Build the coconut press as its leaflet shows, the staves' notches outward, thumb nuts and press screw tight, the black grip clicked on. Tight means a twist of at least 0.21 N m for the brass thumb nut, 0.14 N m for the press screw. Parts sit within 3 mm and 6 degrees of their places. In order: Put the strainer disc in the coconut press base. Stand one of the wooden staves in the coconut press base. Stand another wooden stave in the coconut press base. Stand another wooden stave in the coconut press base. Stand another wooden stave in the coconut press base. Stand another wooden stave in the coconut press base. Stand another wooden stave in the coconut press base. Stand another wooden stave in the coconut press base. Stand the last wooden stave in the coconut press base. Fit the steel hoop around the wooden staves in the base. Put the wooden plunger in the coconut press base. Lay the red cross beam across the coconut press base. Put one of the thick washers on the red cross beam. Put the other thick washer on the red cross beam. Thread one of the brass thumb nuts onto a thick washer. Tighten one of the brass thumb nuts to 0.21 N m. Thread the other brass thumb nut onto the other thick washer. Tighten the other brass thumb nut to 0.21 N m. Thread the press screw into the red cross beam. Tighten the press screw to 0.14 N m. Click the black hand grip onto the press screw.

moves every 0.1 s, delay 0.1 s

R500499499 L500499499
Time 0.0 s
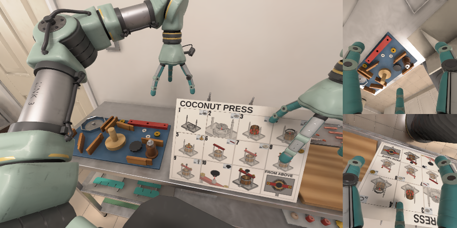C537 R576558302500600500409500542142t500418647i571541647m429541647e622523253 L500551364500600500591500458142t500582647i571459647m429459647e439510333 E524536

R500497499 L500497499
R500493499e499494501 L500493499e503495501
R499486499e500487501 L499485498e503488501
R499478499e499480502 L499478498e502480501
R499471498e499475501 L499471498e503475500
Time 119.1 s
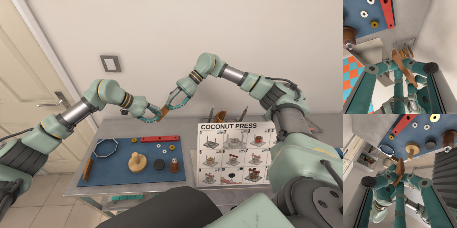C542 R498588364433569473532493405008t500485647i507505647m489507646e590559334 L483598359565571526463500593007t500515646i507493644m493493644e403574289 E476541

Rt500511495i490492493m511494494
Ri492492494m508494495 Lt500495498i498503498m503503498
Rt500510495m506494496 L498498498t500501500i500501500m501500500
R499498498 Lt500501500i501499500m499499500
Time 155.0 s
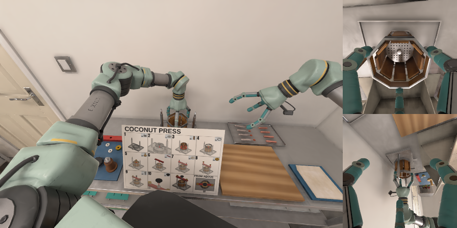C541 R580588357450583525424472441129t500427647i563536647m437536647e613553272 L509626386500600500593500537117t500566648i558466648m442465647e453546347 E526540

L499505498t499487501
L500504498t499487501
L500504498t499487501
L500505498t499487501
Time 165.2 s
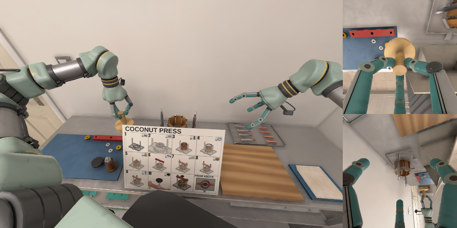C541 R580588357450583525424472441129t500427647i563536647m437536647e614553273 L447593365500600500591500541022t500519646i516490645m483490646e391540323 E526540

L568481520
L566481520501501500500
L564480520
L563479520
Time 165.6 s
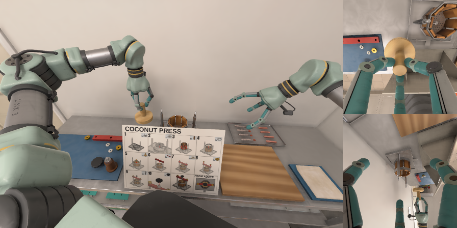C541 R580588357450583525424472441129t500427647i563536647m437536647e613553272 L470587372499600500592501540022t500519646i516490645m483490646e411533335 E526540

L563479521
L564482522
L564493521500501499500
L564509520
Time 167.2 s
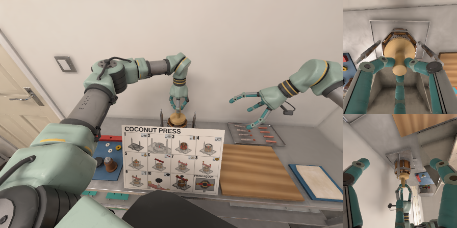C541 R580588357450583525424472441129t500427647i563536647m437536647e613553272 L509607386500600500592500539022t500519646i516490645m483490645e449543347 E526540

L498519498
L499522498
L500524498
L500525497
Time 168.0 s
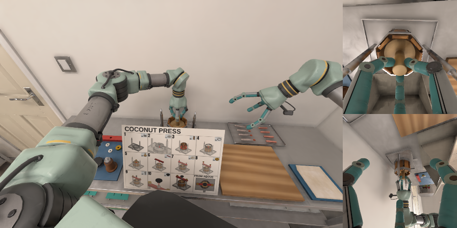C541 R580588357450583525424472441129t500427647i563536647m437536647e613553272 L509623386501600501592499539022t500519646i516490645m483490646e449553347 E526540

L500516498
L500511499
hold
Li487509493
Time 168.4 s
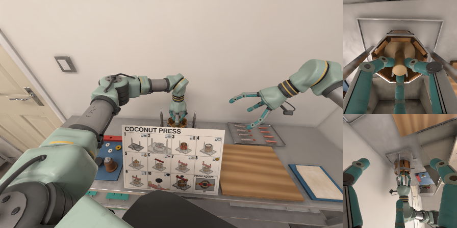C541 R580588357450583525424472441129t500427647i563536647m437536647e613553272 L509628386501600501592499539022t500519646i516490645m483490645e449556347 E526540

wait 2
Lt500495498i493504497m508504497
Lt500499500i499500500m500500501
L499497498t500501500i501499500m499499500
L499494498t500502500i502499500m498499500
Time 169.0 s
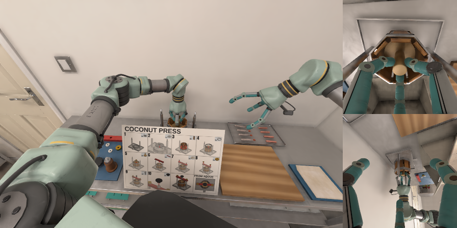C541 R580588357450583525424472441129t500427647i563536647m437536647e613553272 L509628386501600501592499539025t500520646i518490646m481490646e449556347 E526540

L499483498500498500500t500504499i503498499m497498499
L498468499500496500500t500509500i507496500m493496500
L495451499500493500500t500514500i512493500m489493500
L491439498500490500500i510494501
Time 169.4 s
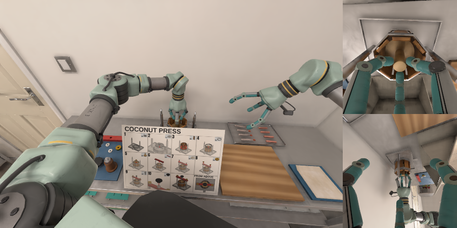C541 R580588357450583525424472441129t500427647i563536647m437536647e613553272 L508622386501600501591499541037t500527646i523487646m477487646e448551347 E526540

L479437497500485500500m494496500
L466443495499482500500
L450460492499479500500i502499500
L439478489499479500500
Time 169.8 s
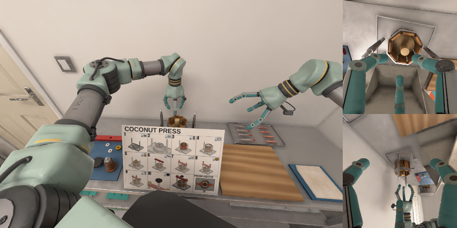C541 R580588357450583525424472441129t500427647i563536647m437536647e613553272 L500601385501600501582499557055t500536646i531482646m469482646e438540345 E526540

L433498488499479500500
L432512488500481501500
L433522489499482501500
L434527489500483501500
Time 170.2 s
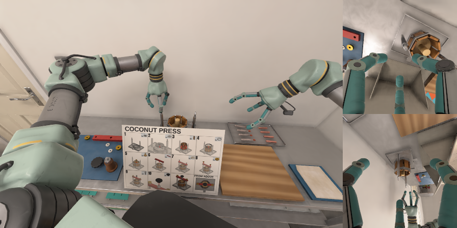C541 R580588357450583525424472441129t500427647i563536647m437536647e613553272 L478601382501600501566499575056t500536646i532482646m469482646e417542340 E526540

L435527490500483500500
L436526489500483500500
L436525488500483500500
L435526487499483500500
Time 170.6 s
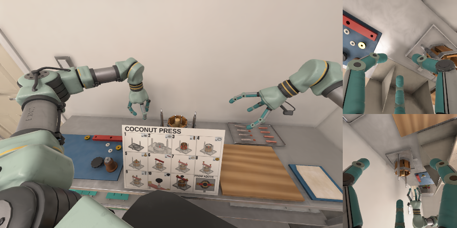C541 R580588357450583525424472441129t500427647i563536647m437536647e613553272 L455611379501600501549499587056t500536646i532482646m469482646e399549331 E526540

L435527487499483501500
L436527489500483501500
L435526489500483501500
L434526490500483500500
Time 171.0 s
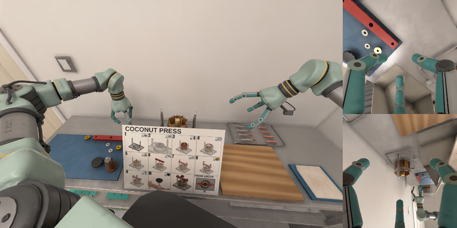C541 R580588357450583525424472441129t500427647i563536647m437536647e614553273 L432621376500600500530500595056t500536646i532482646m469482646e386554320 E526540

L436527490500483500500
L442528491500484500500
L460530493500489501500
L478530496500493501500
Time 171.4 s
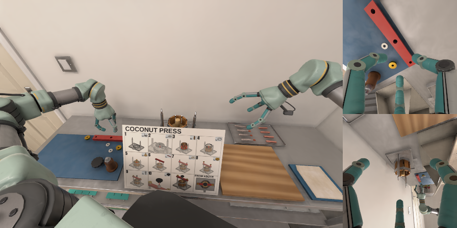C540 R580588357450583525424472441129t500427647i563536647m437536647e614554273 L411631373501600499510500599056t500536646i532482646m469482646e379557311 E526540

L493522498
hold
L501501499501500500500
hold
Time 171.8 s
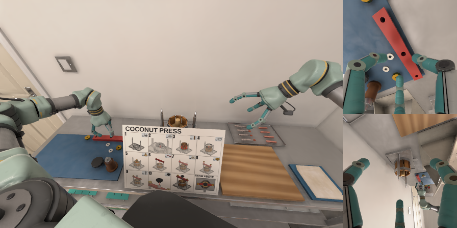C541 R580589357450583525424472441129t500427647i563536647m437536647e614554273 L407639373500600499506501600056t500536646i532482646m469482646e379558311 E526540

hold
L501510498
L502522499
L503530499
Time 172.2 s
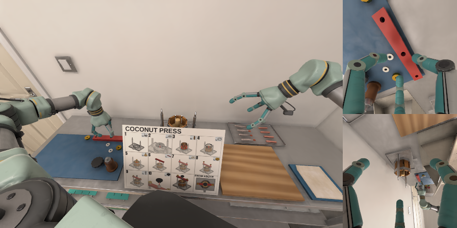C540 R580588357450583525424472441129t500427647i563536647m437536647e614554273 L407640373500600500506500600056t500536646i532482646m469482646e379559312 E526540

L502529499
L502525498
L501521498
L501512498
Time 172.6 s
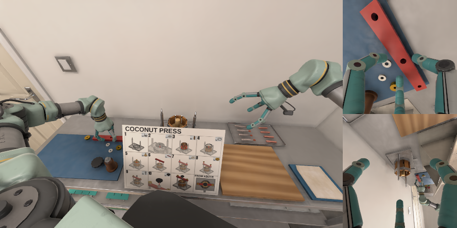C541 R580588357450583525424472441129t500427647i563536647m437536647e614553273 L408652373500600500506500600056t500536646i532482646m469482646e382561314 E526540

L500505498
hold
hold
hold
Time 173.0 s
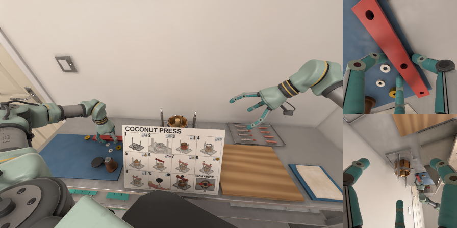C540 R580588357450583525424472441129t500427647i563536647m437536647e614553273 L408653373500600500506500600056t500536646i532482646m469482646e382562315 E526540

Lt500493500i493504500m506504500
Lt500489500i490506500m509506500
Lt500489500i490506500m509506500
Lt500500499i499500499m501500499
Lt500493497i493505496m508506496
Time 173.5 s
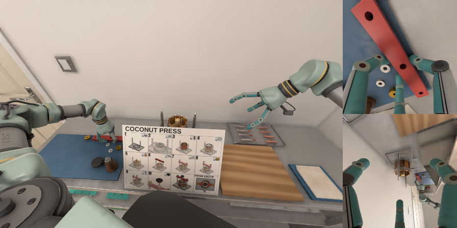C540 R580588357450583525424472441129t500427647i563536647m437536647e614553273 L408653373500600500506500600042t500530647i524485647m476485647e382562315 E526540

Lt500485493i485511491m516511491
Lt500481492i482512490m518513490
Li488511493m512511493
Lt500477491i492512495m508513495
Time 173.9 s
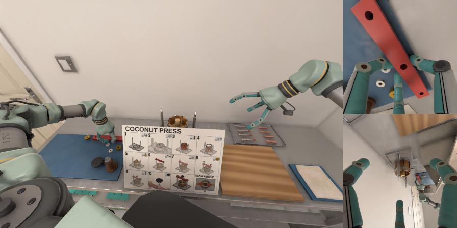C541 R580588357450583525424472441129t500427647i563536647m437536647e614553273 L408654373500600500506500600029t500530646i514487641m486487642e382562315 E526540

Li495513497m506513496
Lt500479492i495514497m505514496
hold
Li496515495m505516495
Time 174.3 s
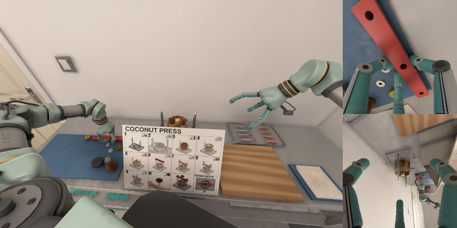C540 R580588357450583525424472441129t500427647i563536647m437536647e614554273 L408653373500600500506500600028t500530646i514488643m486488643e382562315 E526540

hold
Li497515495m504516495
hold
L502498500t500478491i499515496m502516495
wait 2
Lt500479492i488510492m512510492
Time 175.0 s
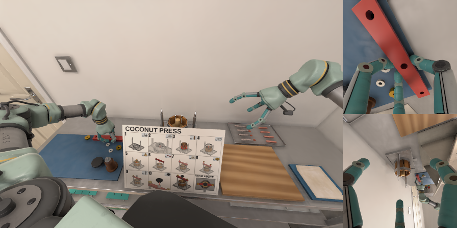C540 R580588357450583525424472441129t500427647i563536647m437536647e614553273 L408653373500600500506500600028t500530646i514488643m486488643e382562315 E526540

hold
hold
L500484498t500479491i493512494m507512494
L503469498i495512495m505512495
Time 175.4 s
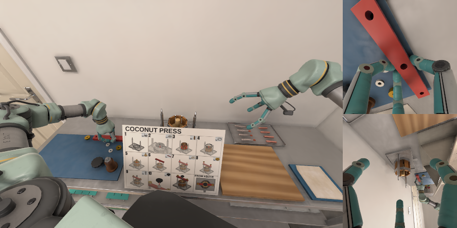C541 R580588357450583525424472441129t500427647i563536647m437536647e614554272 L408653373500600500506500600025t500530646i509487641m491487641e382562315 E526540

L514450501t500479492i494511495m507511495
L528441502500501500500
L546443504e510487514
L559451504500502500500e519488523
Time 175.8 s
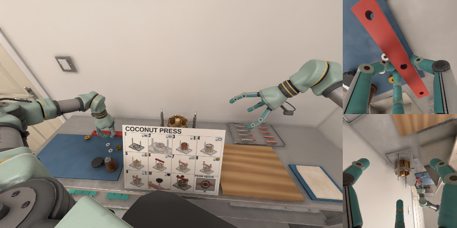C541 R580588357450583525424472441129t500427647i563536647m437536647e614553272 L414638373500600500507500600024t500530646i509487641m491487641e381558314 E526540

L566459506e527489531
L567463507500502500500e533489533
L567464508e537488535
L567464508e541487535
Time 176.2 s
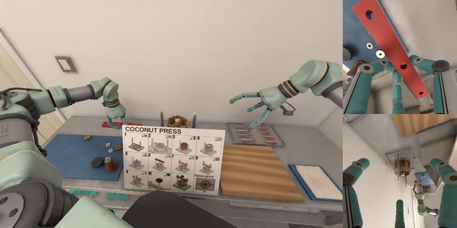C541 R580589357450583525424472441129t500427647i563536647m437536647e614554272 L435624376500600500509500600024t500530646i509487641m491487641e391554324 E526540

L567463507500501500500e546484535
L567463507500502500500
L568463506
L568462506
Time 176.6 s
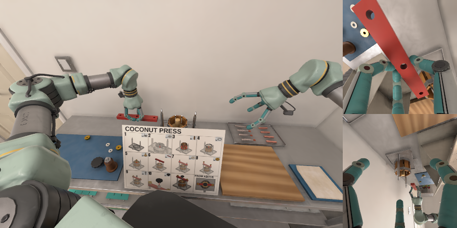C541 R580588357450583525424472441129t500427647i563536647m437536647e614553272 L459612379500600500511500599024t500530646i509487641m491487641e406547335 E526540

L568463505500501499500
L568463505500502499500
L569463506
L569464506501502500500
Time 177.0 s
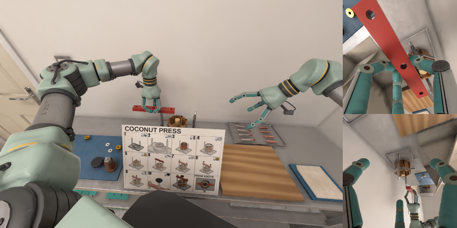C541 R580588357450583525424472441129t500427647i563536647m437536647e613553272 L482600381500600499512501599024t500530646i509487641m491487641e426541342 E526540

L567478505
L560496504501502500500i493511494m506512494
L541517502
L521527500
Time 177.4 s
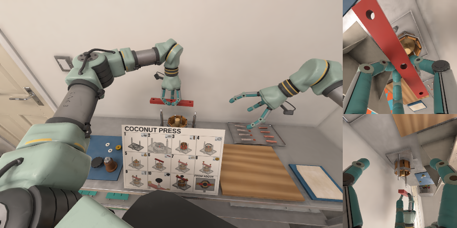C541 R580588357450583525424472441129t500427647i563536647m437536647e613553272 L505594383500600500514500599024t500530646i509487641m491487641e446538346 E526540

L505522499
L499511499
hold
hold
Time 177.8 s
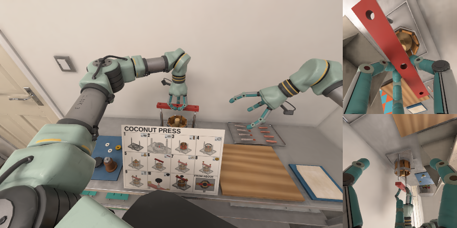C541 R580588356450583525424472441129t500427647i563536647m437536647e613553272 L508602383500600500515500599024t500530646i509487641m491487641e447542346 E526540

hold
hold
hold
hold
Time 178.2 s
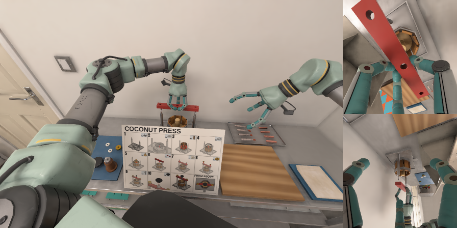C541 R580588357450583525424472441129t500427647i563536647m437536647e613553272 L508602384500600500515500599024t500530646i509487641m491487641e447542346 E526540

L499497497
L499497497
Li494511495m505513495
hold
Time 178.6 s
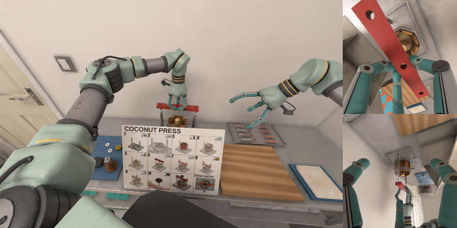C541 R580588357450583525424472441129t500427647i563536647m437536647e613553272 L508602383500600500515500599024t500530647i509487641m491487641e446542346 E526540

hold
L500498498501500500500
L502498498503500500500
L502498498504499500500
L503499498505499500500
L502500498504499500500
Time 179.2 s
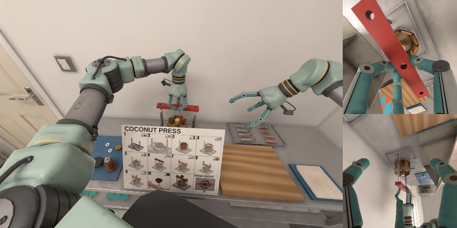C541 R580588357450583525424472441129t500427647i563536647m437536647e613553272 L508602383500600503514497599024t500530647i509487641m491487641e446542346 E526540

L502502498
L501504499
L501505499
L501505499
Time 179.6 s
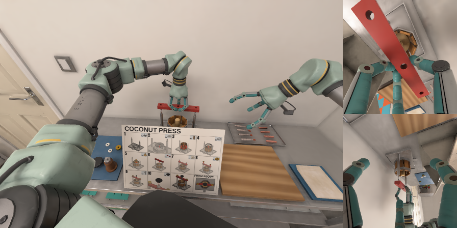C541 R580588357450583525424472441129t500427647i563536647m437536647e613553272 L509603384500600506514494599024t500530647i509487641m491487641e446544347 E526540

L501504498
L500504498
L500504498
L500505498
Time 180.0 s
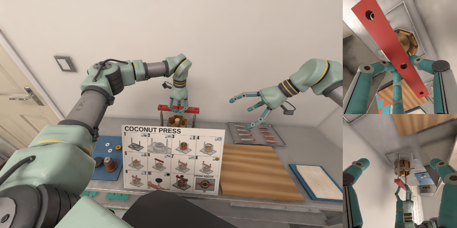C541 R580588357450583525424472441129t500427647i563536647m437536647e613553272 L509606384500600506514494599024t500530647i509487641m491487641e446545347 E526540

L500505498
L500505498
L499504498
L499504499
